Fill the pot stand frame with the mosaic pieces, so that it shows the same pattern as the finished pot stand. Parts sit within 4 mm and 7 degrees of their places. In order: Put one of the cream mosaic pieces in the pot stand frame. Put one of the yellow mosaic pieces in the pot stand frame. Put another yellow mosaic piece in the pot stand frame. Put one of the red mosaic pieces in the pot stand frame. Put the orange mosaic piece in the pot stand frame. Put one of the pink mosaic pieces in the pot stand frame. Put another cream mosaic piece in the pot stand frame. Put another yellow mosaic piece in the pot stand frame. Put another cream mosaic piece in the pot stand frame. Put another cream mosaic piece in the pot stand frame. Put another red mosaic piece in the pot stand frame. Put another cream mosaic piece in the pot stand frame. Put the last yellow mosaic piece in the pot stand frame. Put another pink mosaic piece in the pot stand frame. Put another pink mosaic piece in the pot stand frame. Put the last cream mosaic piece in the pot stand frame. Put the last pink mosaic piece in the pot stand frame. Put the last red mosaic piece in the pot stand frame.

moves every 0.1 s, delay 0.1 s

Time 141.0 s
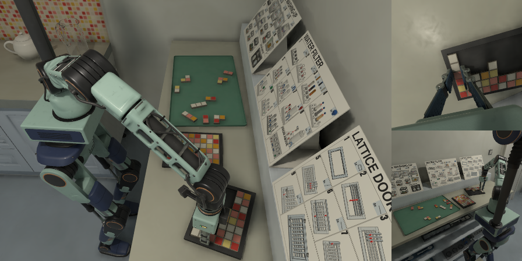C547 R510700330500600499534500594024e444587369

hold
hold
R500501500500500500515
R500501500500500500506
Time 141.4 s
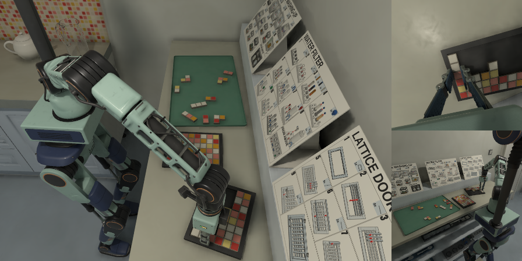C547 R510701330500600499534501594024e444587369

R500500500
hold
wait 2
R499499500
R499497501
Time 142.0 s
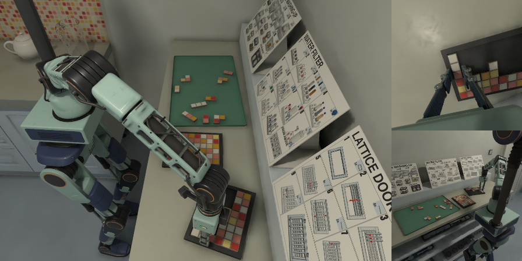C547 R510701330500600499534501594030e444587369

R500495501
R500494501
R500493500
R500492501
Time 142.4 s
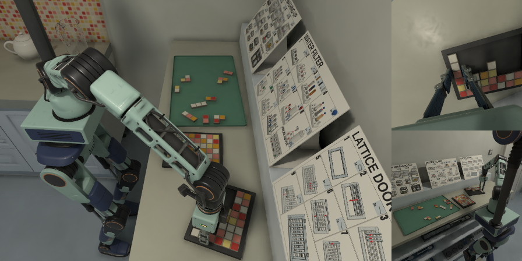C547 R510698330500600499534501594030e444586370

R500488508500499500500
R499485517500498500500
R499484528500497500500e493480510
R499487536500496501500
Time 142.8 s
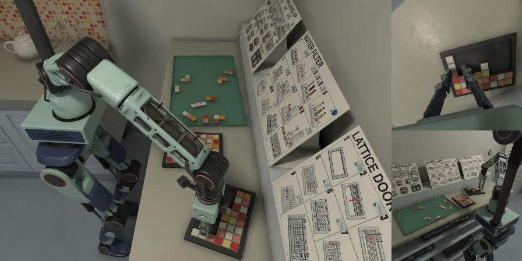C547 R510692337501600499532501595030e441579373

R499491542500495501500
R500494548501494500500
R498494548501494500500
R498493547501494500505
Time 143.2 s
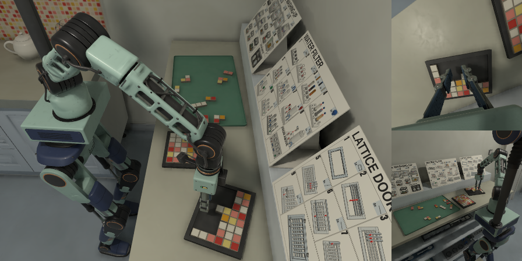C547 R509689357501600499524501597030e440570381

R499494546500494501500
R500496546500494501500
R499497546501494500497
R498498547501494500500
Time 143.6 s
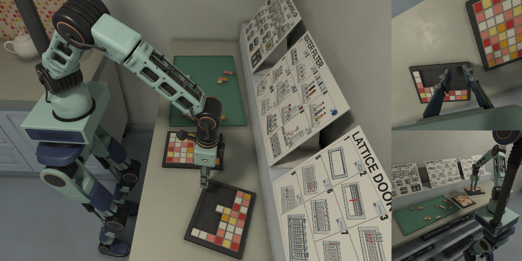C547 R509687377500600499515501599032e440563391

R497499547500495500500e501491515
R497500548500495501500
R498500550501494500500
R497500550501494500500
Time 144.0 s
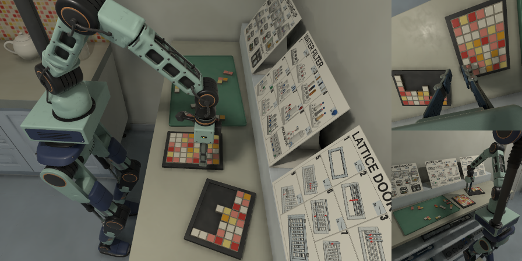C547 R508687398501600499506501600032e441559398

R497500550501494500504
R497500551500494500500
R497500549500494501497
R497499550501494501500
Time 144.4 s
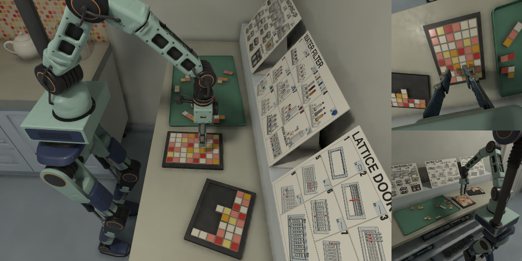C547 R507687420500600499497501600036e443557408

R498499549501494500500
R499500547500495500500
R499502547500495500500
R499503548501494500500e510505516
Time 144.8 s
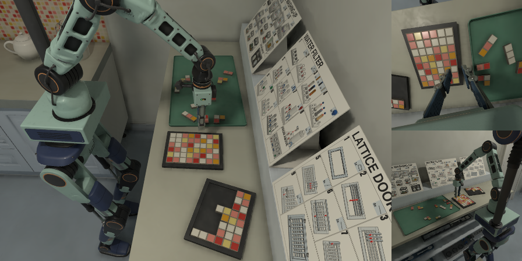C547 R506686439500600499490501600033e445557415

R499503547501494500500
R498503548500494500500
R498505548500494500500
R499507548501494500500
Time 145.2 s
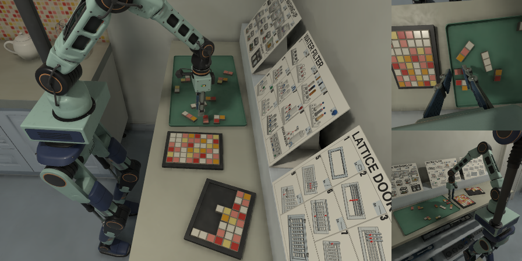C547 R506688460500600499481501598033e450559423

R500508544501495500500
R500507540500495499500
R500507532500496499500
R500508523501497500500
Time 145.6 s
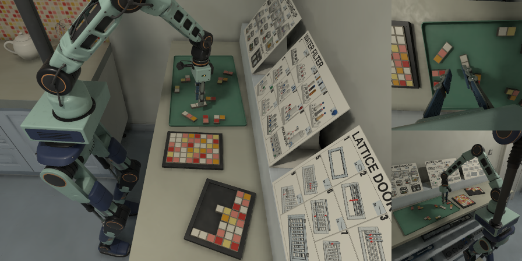C547 R506692480500600499473501596033e456564436

R500508513
R499508507
R499505503
hold
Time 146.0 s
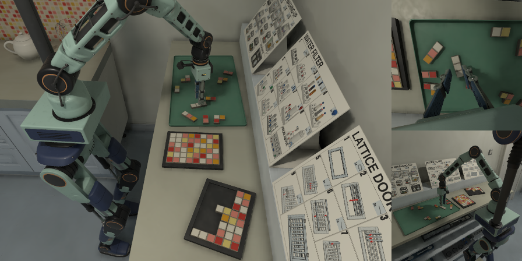C547 R506695484500600499471500596033e458567438

hold
R499503500
R499507501e504504499
R499510501
R500511500
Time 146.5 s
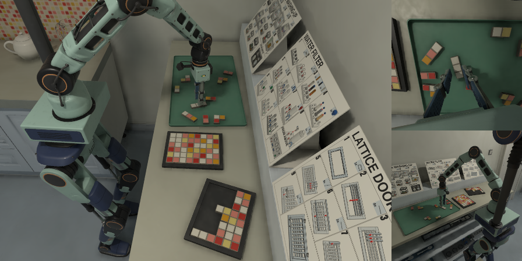C547 R505697484500600500471500596033e459568438

R500511500
R500509500
R500506501
R499504501
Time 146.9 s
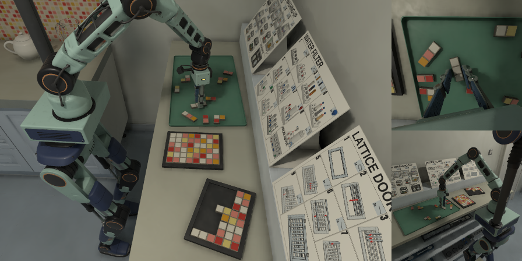C547 R505701484500600500472500596032e461570439

hold
hold
hold
hold
hold
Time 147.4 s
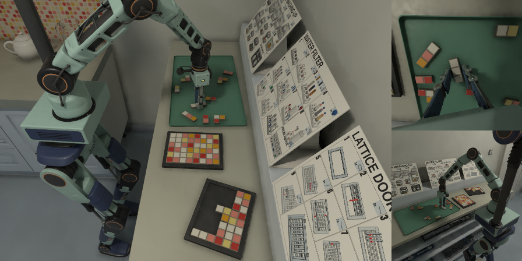C547 R505702484500600500472500596033e461571439

R500499500500500500485
hold
hold
hold
hold
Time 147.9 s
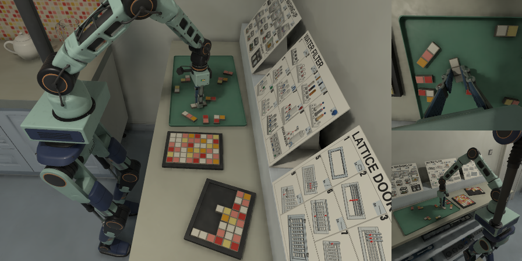C547 R505701484500600500472500596024e461570439

R500500500500500500493
R500500500500500500504
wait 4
R500498500
R499496500
R499495500
R499495500
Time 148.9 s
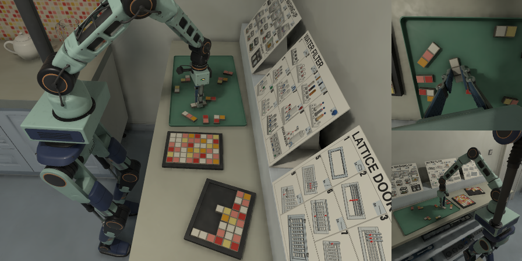C547 R505700484500600500472500596024e460570439

R500494500
R500492499
R500488493
R501485484500502500500
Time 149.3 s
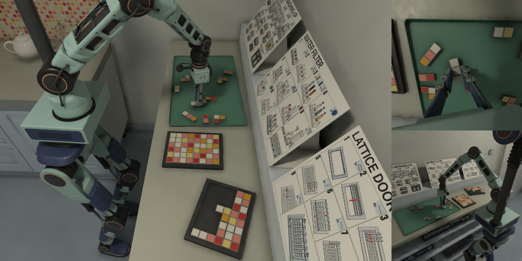C547 R505697484500600500471500596024e459568438

R502485472500504500500
R502488463500505500500
R502491457500505501500
R503493454499506501500
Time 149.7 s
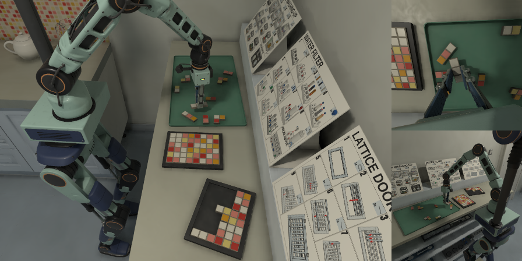C547 R505692471501600500477500597024e454563432

R503495451499506500500e490493474
R501496450500506500500
R500495449500506500500
R500494450500506500500
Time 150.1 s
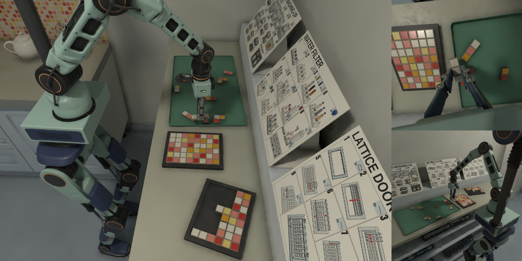C547 R506689449500600500486500599024e450559420

R502495450499506500500
R503497449499507501500
R503497451500506501500
R502497450500506500500
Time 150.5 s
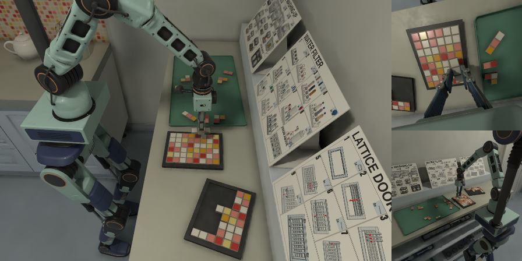C547 R507687425500600500497500600024e444558409

R501498450499506500500
R501500451499506500500
R500501450499506500500e494504478
R499501451500506500500
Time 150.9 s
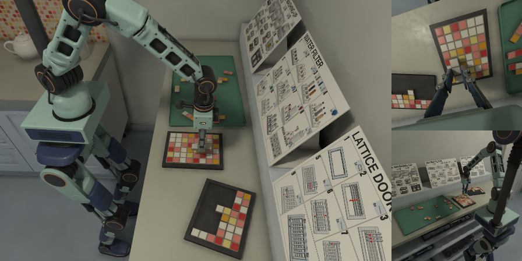C547 R507687406500600500505500600024e442558403

R500501452500507500500
R501501453499507499500
R501502452499506500500
R501503452500506500500
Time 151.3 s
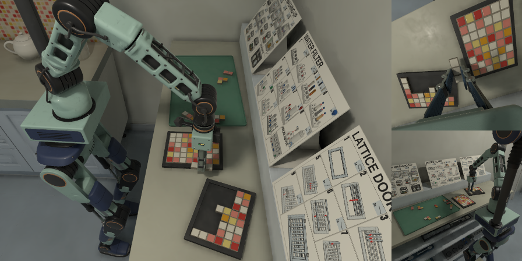C547 R507687384500600500515500599024e440561394

R502503450500506500500
R503504449499506499500
R504506449499506499500
R504508450499506500500
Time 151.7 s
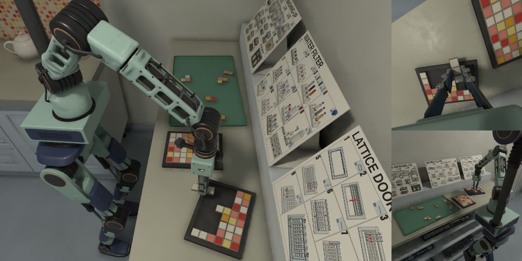C547 R508689360500600500525500597024e440568383

R503509453499506500500e502522478
R502509461499505500500
R501509468499504499500
R502509476500503499500
